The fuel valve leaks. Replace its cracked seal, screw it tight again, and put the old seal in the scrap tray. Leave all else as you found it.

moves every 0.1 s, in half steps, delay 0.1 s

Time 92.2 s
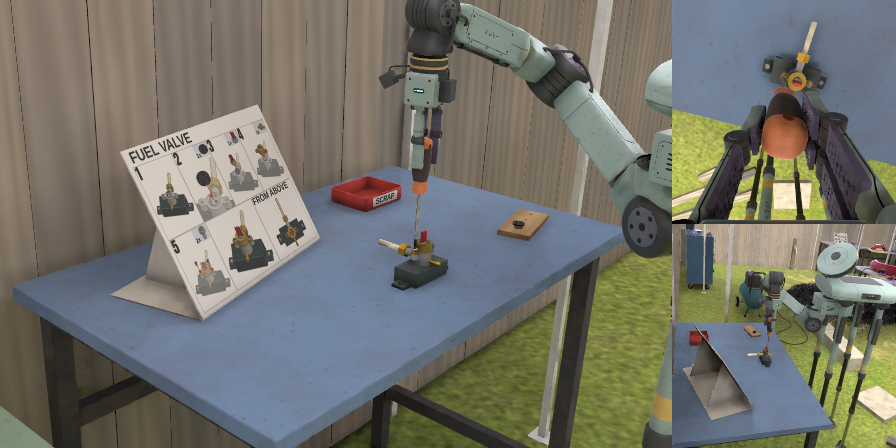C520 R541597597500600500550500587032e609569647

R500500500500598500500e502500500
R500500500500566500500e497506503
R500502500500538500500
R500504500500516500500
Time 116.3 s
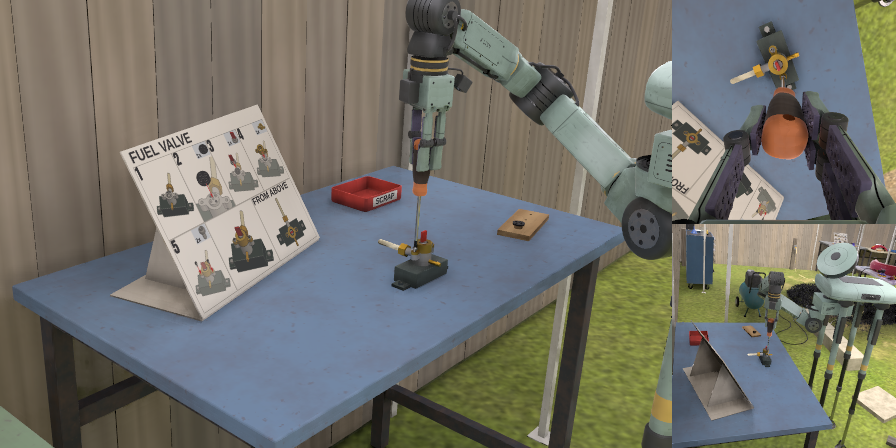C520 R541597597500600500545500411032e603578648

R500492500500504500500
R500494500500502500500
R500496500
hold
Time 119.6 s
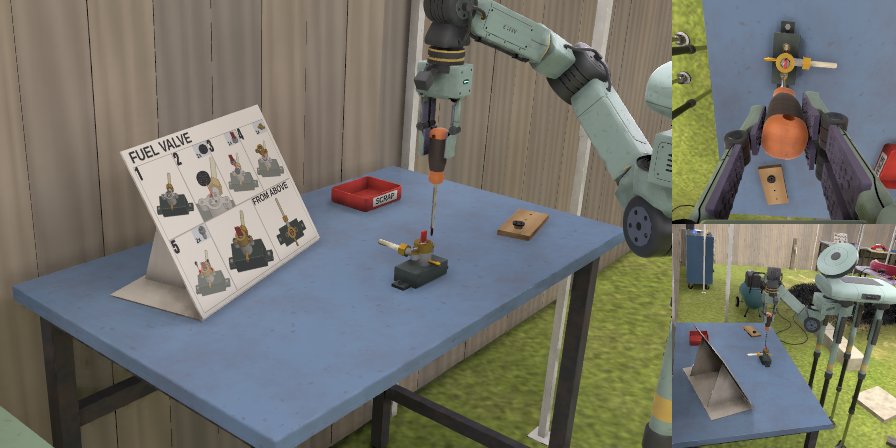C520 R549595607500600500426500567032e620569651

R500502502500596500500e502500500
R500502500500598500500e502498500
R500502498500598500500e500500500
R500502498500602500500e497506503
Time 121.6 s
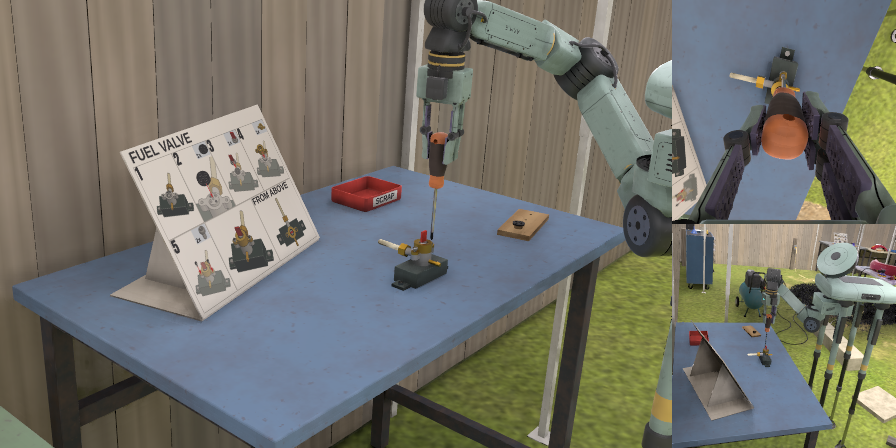C520 R549597607500600500588500453032e623566650

R500506500
R500506500
R500506500
R500506500
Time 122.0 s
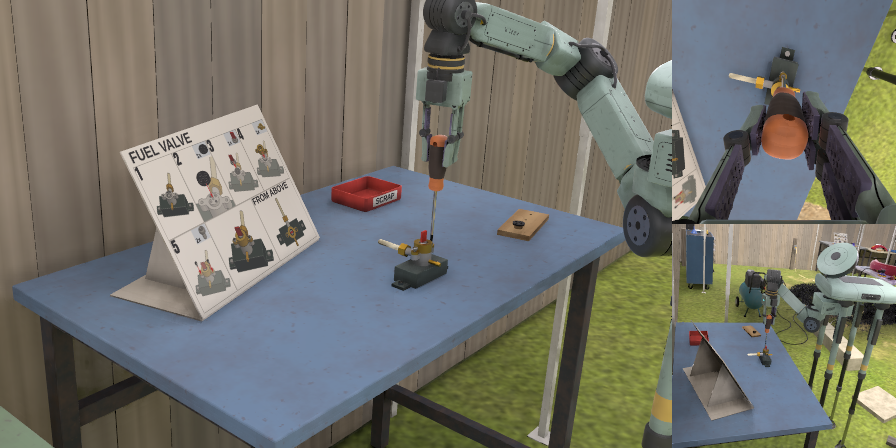C520 R549598606500600500588500453032e623566650

R500506500
R498506500500498500500
R498508500500486500500
R500508500500472500500
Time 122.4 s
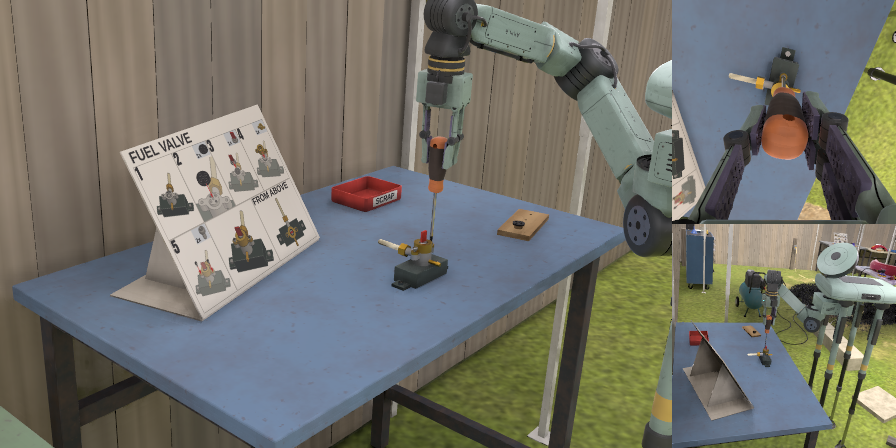C520 R549599606500600500589500453032e623566650

R500508500500464500500
R500508502500462498500
R498508502498462498500
R498508502498464498500e484528512
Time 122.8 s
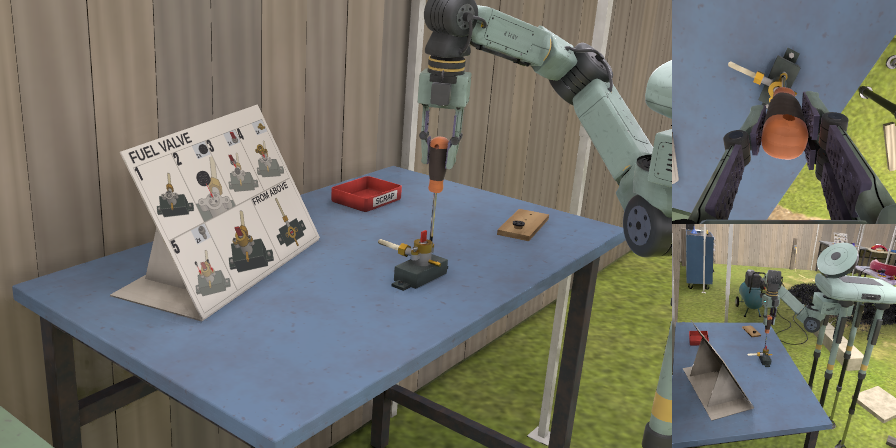C520 R549599606500600501597501476032e621569652

R500508500500464500500e484526512
R500508500500460500500
R498508502500448500500
R498506502500436498500
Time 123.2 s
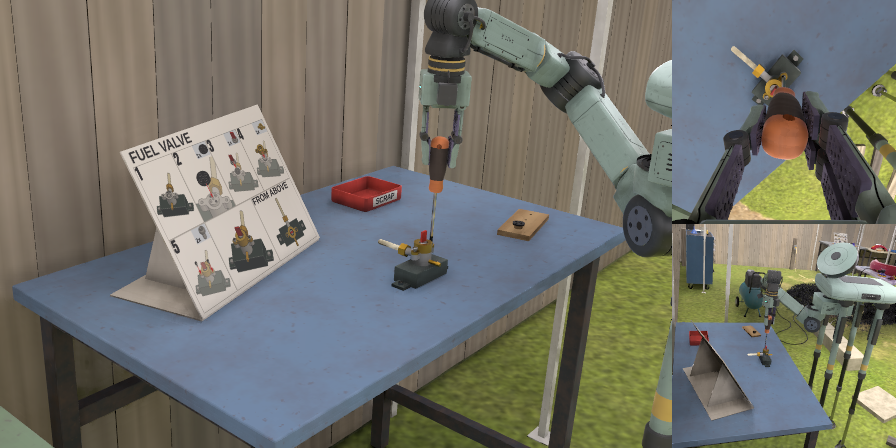C520 R549599606500600500600500504032e618574654

R498506500500434498500
R500504500500430500500e493514504
R500504502500414500500e502502502
R500504502498400500500e499508504
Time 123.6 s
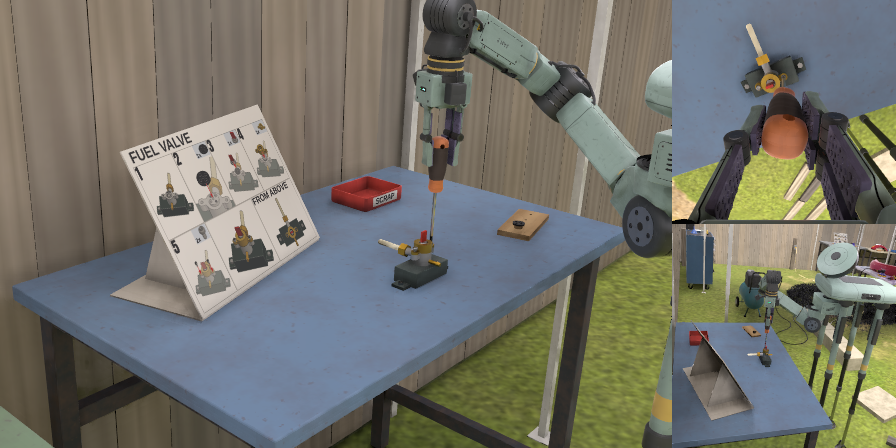C520 R549599607500600500585500552032e614578655

R498504500500394500500e489516504
R498504500500392500500e488514503
R498504500500394500500e497508503
R500504500500394500500e500504502
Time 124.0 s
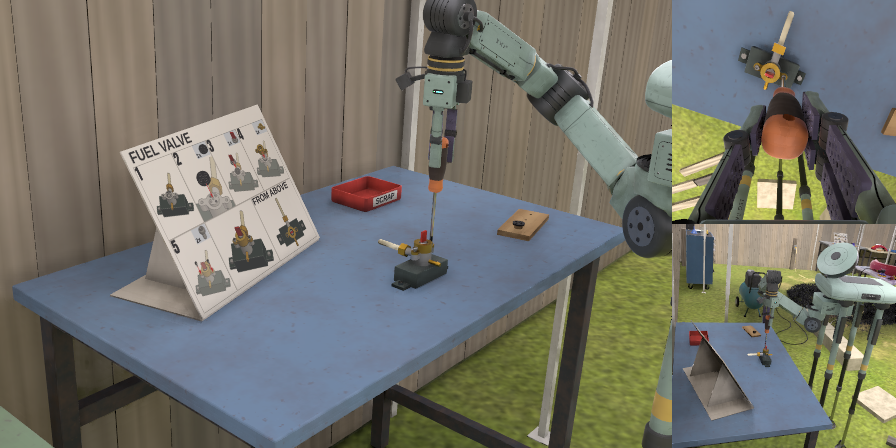C520 R549599607500600500524500597032e612580655

R500504500500390500500e502502502
R498504500500390500500e502502502
R498504500500392500500e500502502
R498504500500394500500e500502502
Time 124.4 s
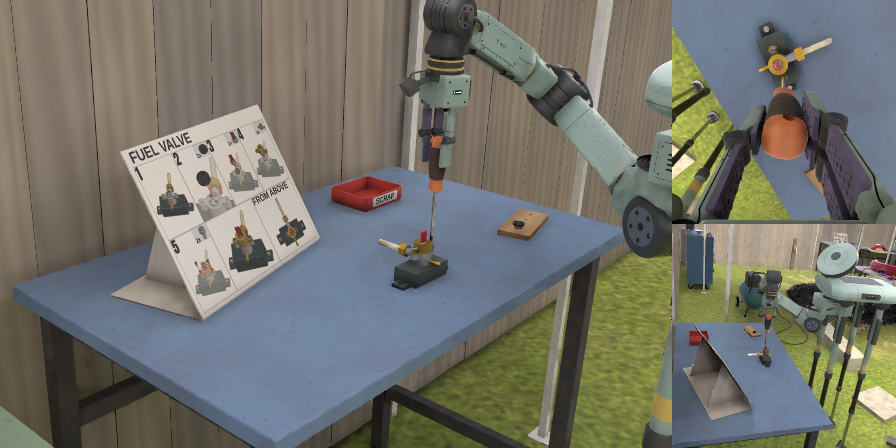C520 R549599607500600500447500585032e612580655

R500504500500392500500e500502502
R500504500500392500500e502502502
R500504500500390498500e502502502
R500504500500392498500e500502500
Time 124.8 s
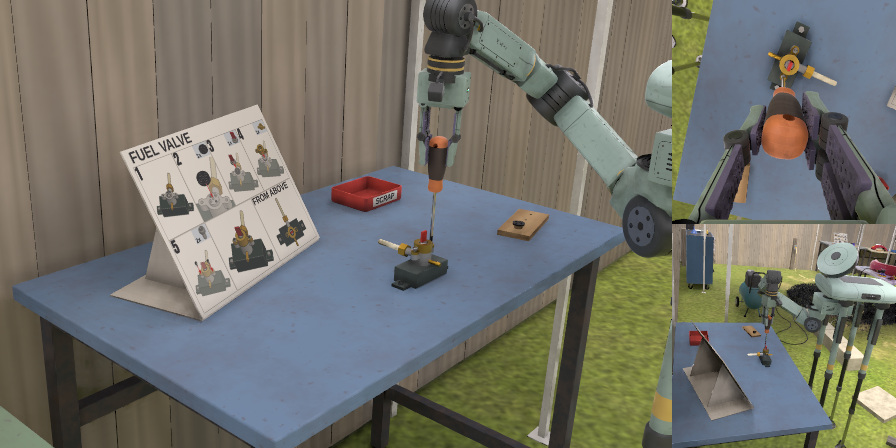C520 R549599607499600500402499521032e612580655

R500504500500394498500e500502502
R500504500500392498500e500502502
R500504500500390498500e500502500
R500504500500390498500e500502500
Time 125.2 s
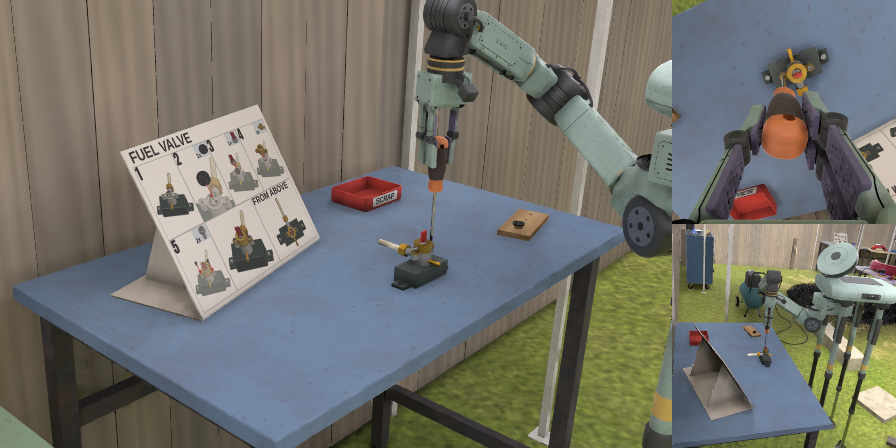C520 R549599607500600500417500444032e612580655

R500504500500394498500e500502502
R500504500500392500500e500502502
R500504500500394500500e500502500
R500504500500398498500e500502500
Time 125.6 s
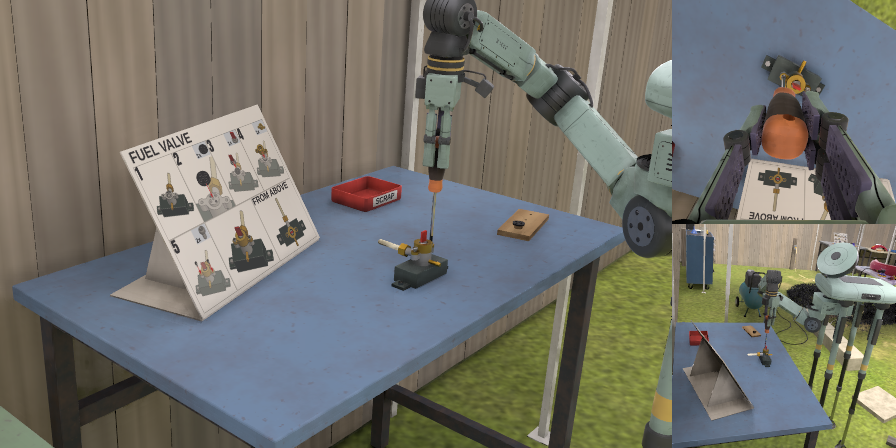C520 R549599606500600500484500401032e612580655

R500502500500424500500e500500500
R500502500500452500500e500498500
R500500500500482500500
R500498500500502500500
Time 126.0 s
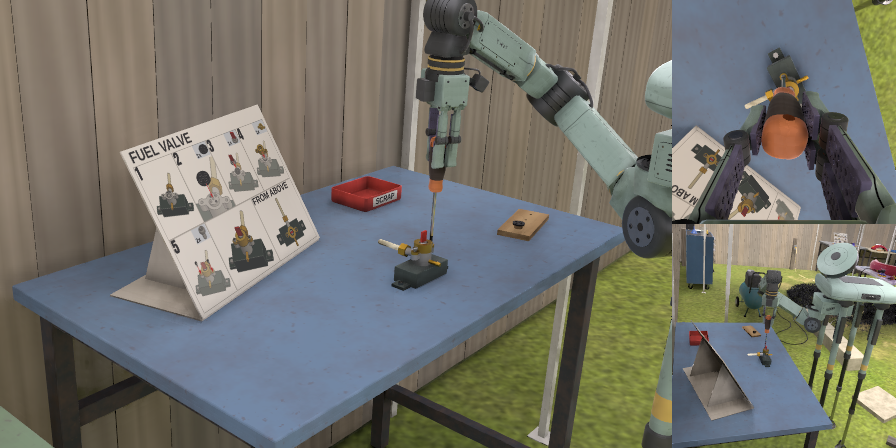C520 R549599606500600500541500409032e613580655

R500496500500508500500
R500492500500506500500
R500492500
R500492500
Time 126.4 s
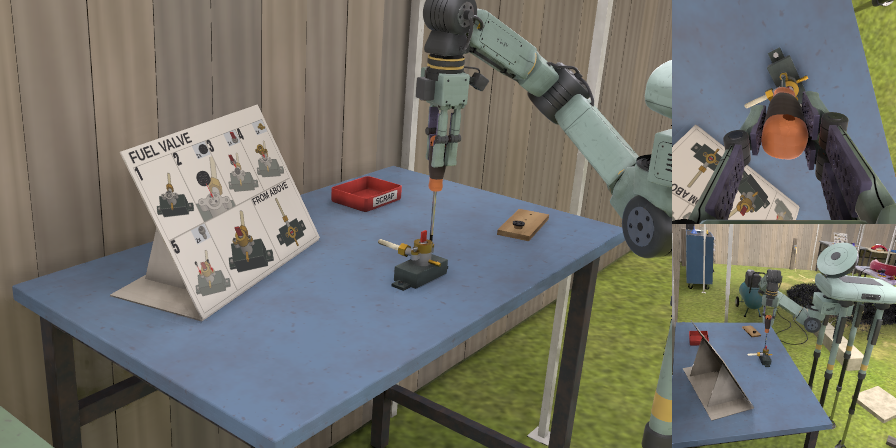C520 R549598606500600500539500408032e613579655

hold
hold
hold
R500500500500544500500
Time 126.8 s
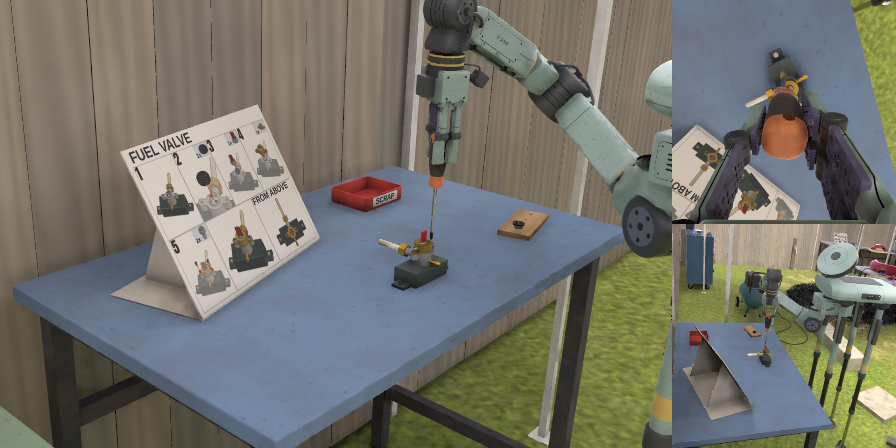C520 R549597606500600500538500408032e613578654

R500500500500586500500e532458489
R500498500500602500500
R500498500498600500500e527470490
R500500500498602500500e511488496
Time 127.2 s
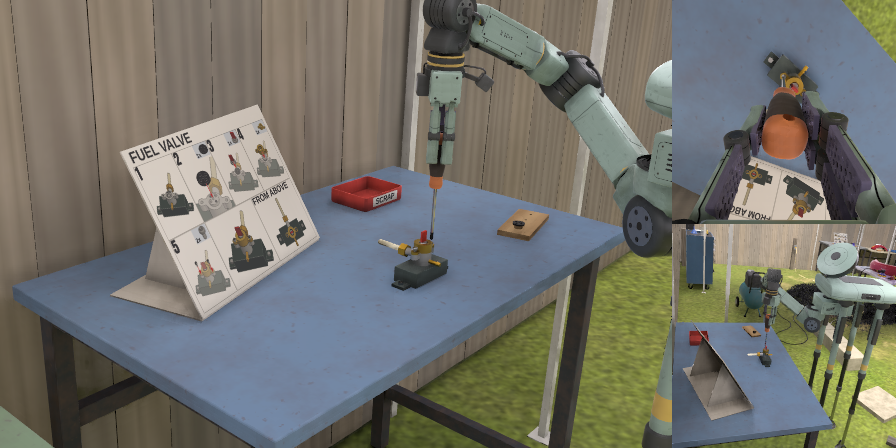C520 R549597606500600501488501401032e618571652

R500502502500600500500e504498499
R498500500500600500500e502498500
R498500500500600500500e502496500
R500500500500600500500e502498500
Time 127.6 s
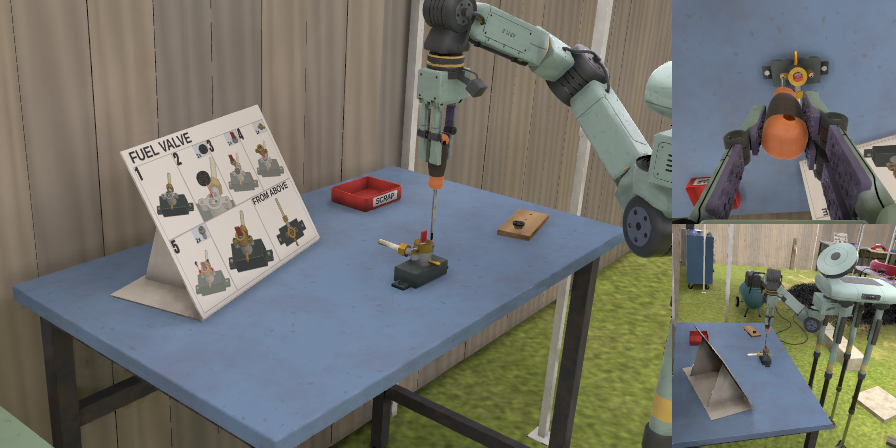C520 R549597607500600500422500438032e620569651

R500500500500602500500e498506502
R500498500500600500500e497508503
R500498502500602500500e504496499
R502500502500602500500e504496499
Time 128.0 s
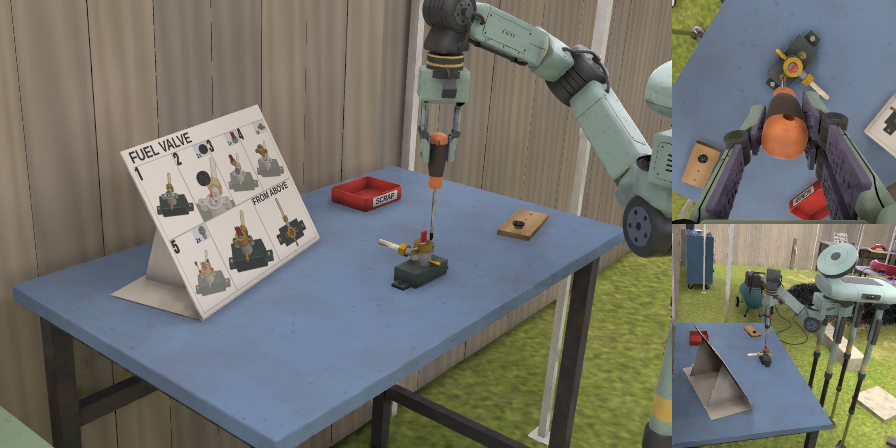C520 R549597607500600500400500509032e619570652

R502500500500602500500e500502502
R500500498500602500500e500500500
R500500500500602500500e500498500
R500500500500602500500e498504502
